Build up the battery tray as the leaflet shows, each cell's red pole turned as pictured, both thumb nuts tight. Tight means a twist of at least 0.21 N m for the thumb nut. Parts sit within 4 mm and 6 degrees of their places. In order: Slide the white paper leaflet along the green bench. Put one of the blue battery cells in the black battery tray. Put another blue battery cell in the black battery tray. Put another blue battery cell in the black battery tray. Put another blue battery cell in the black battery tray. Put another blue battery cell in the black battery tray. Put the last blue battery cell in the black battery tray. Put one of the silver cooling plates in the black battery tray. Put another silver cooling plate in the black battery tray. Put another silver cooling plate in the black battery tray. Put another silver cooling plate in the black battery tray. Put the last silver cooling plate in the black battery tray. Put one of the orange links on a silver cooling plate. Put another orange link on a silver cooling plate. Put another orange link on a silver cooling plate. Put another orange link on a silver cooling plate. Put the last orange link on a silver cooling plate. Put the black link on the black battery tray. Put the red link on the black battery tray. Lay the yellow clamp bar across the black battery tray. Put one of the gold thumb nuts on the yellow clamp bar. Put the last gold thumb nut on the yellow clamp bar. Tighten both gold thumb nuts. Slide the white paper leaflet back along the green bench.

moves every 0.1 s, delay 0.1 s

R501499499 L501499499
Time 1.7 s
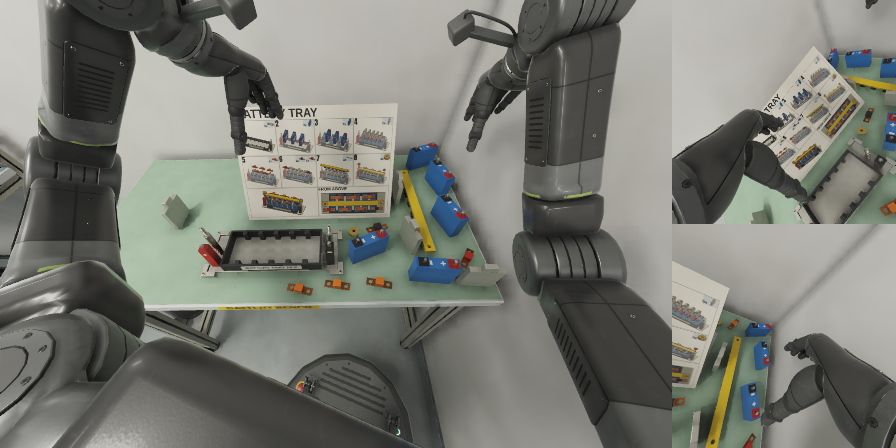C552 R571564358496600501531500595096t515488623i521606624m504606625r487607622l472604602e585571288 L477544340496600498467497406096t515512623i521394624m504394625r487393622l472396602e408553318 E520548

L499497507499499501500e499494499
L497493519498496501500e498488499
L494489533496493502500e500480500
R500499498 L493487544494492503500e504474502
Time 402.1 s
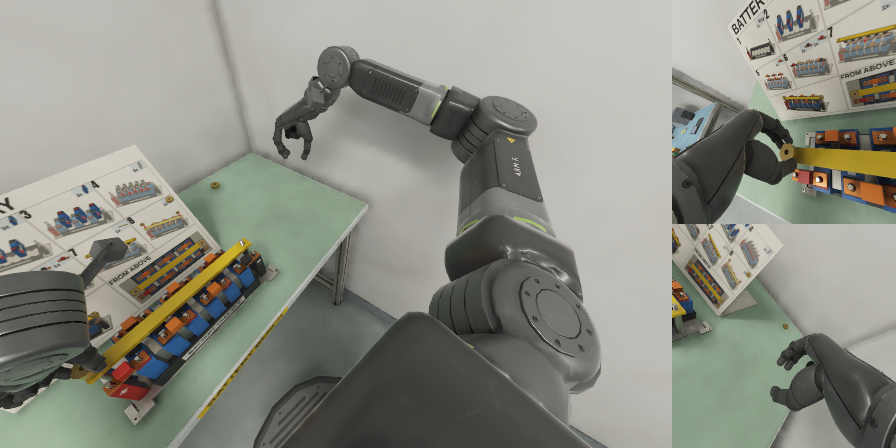C548 R484581380499600495402500520033t515523624i524571626m506571625r490540566l479539560e576542344 L419594271502600491600498497021t517472624i525437625m507435626r490457556l478458551e393518220 E458545

Lt500501500i500499500
L500497499500500500500t500501500i500498500m500498500
L500496499t500502500i500498500m500498500
L501494499t500502499i500497499m500498499
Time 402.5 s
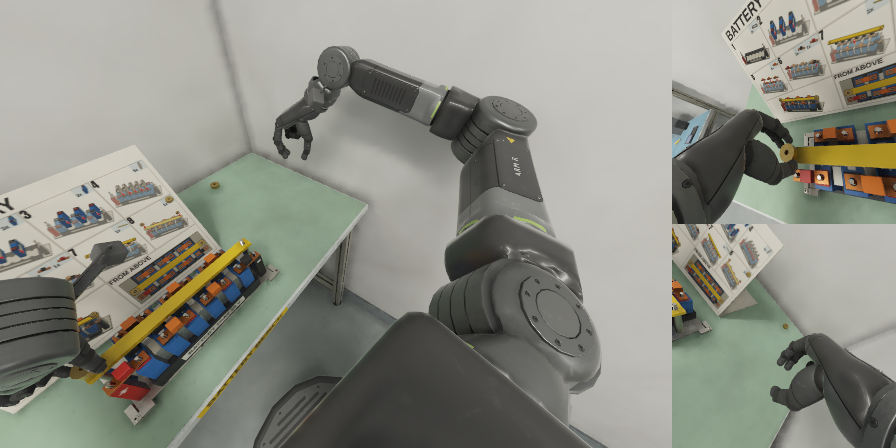C548 R484581380499600495402500520033t515523624i524571626m506571625r490540566l479539560e576542344 L419594271502599490600497493026t516474625i525434626m507433626r490457556l478458551e392518218 E458545

L501487498502501500500t500507500i500492500m500493499r500500503l501502502
L499479499504504499500t499509500i499490500m500490499r500501504l500501503e501489484
L494474507505509499500m500492500r500502507l500502506e500488478
L490473516504514499500t499504500
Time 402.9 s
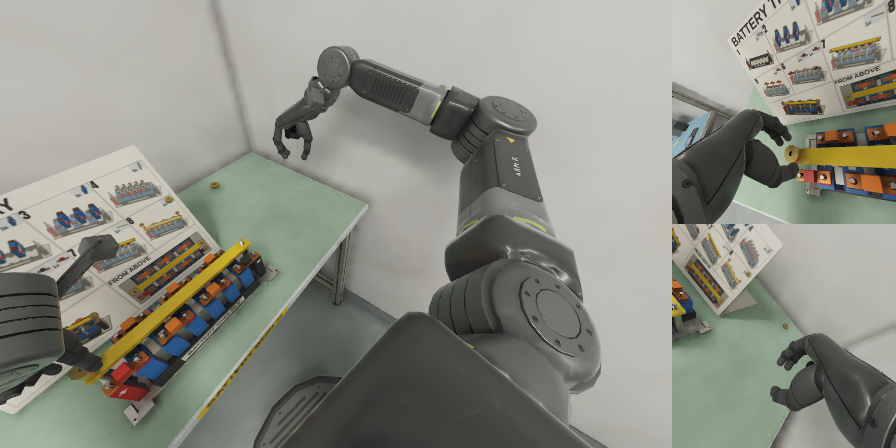C548 R484582380499600495402500520033t515523624i524571626m506571625r490540566l479539560e576542344 L419589271502600492599497490039t516480624i525427626m507426625r490458558l478460553e392516215 E458545

L488481518502517499500r500500504l500500502
L489489516501520500500r500500502l501500502
L493496509501532500500r500500502
L497498502501545499500l501501502e488517452
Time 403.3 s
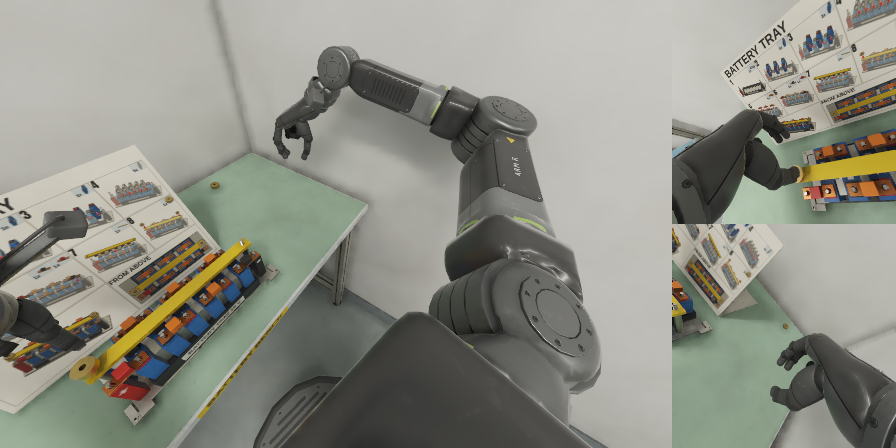C548 R484581380499600495402500520033t515523624i524571626m506571625r490540566l479539560e576542344 L416581278502600495594496467046t515484624i524423625m507422625r490459564l478460557e391514207 E458545

L499499497501552499500r500501502
L500499497501553500500l500500501
L500500498501550500500e497522459
L500500499501546500500
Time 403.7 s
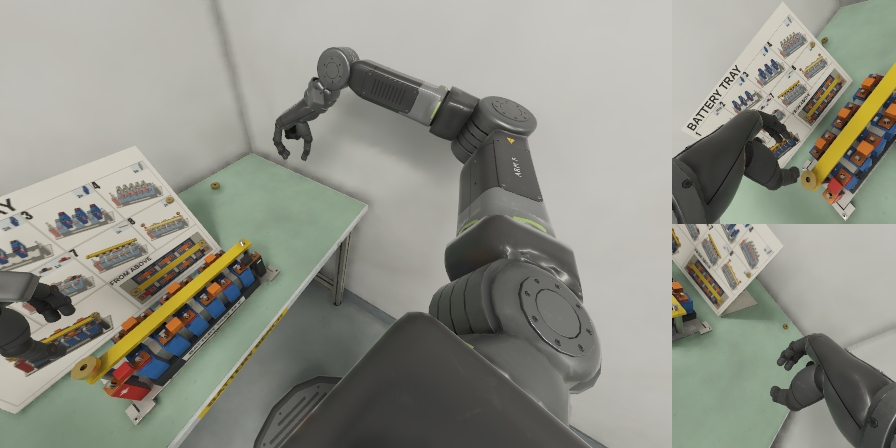C548 R484582380499600495402500520033t515523624i524571626m506571625r490540566l479539560e576542345 L416581278499600495552496415047t515484624i524423625m507422625r490460566l479461559e387523187 E458545

L501499499501543499500
L501499499501541499500
L500499499501540499500e496518499
L500500499500542500500e492528508
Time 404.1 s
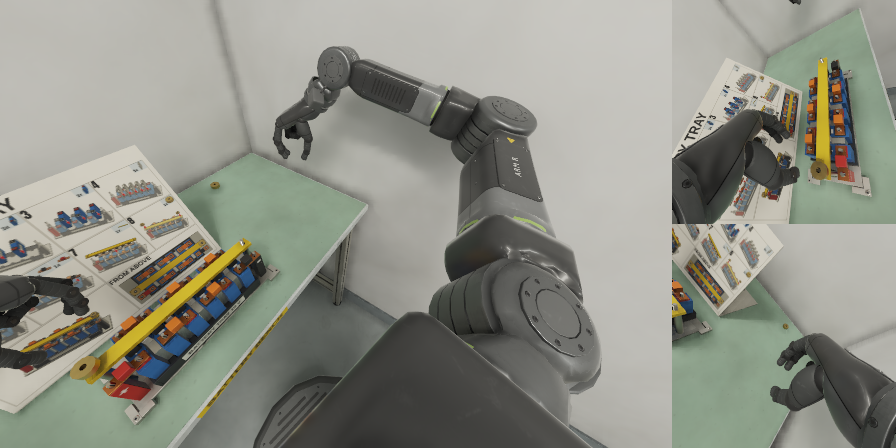C548 R484581380499600495402500520033t515523624i524571626m506571625r490540566l479539560e576542345 L416580275496600497491496400047t515484624i524423625m507422625r490460566l479461559e386530178 E458545

Re500500499 L500500499500545500500e491532517
L500500499500548499500
L500500499500552499500
L501499499501542500500
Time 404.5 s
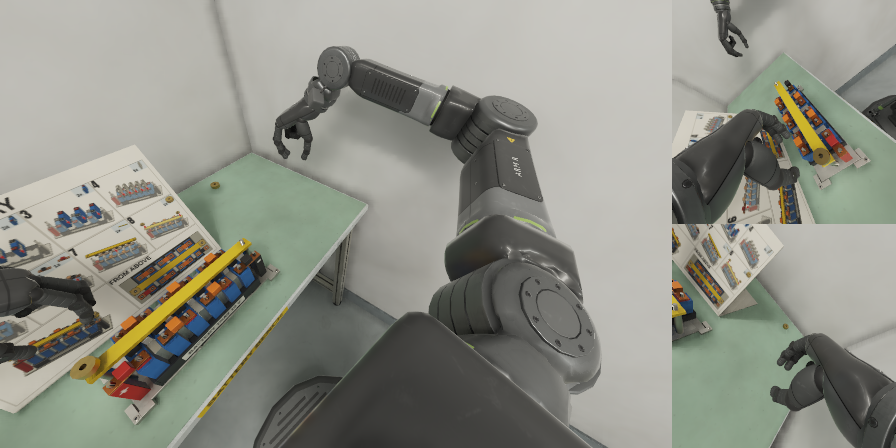C548 R484581380499600495402500520033t515523624i524571626m506571625r490540566l479539560e576541345 L415580273496600499434496425047t515484624i524423625m507422625r490460566l479461559e383540184 E458545

L501499499501521500500
L501499499500506500500
hold
hold
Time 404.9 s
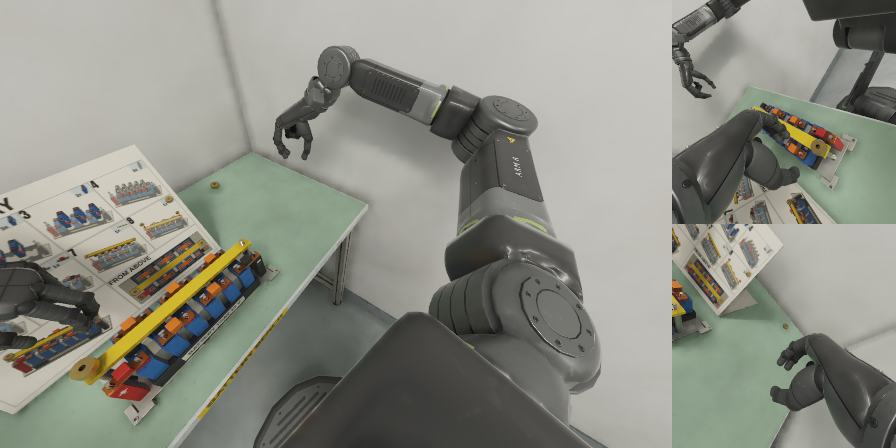C548 R484581380499600495402500520033t515523624i524571626m506571625r490540566l479539560e576541344 L414580272496600501411497455047t515484624i524423625m507422625r490460566l479461559e382543192 E458545

L500499499
hold
hold
L500500499
hold
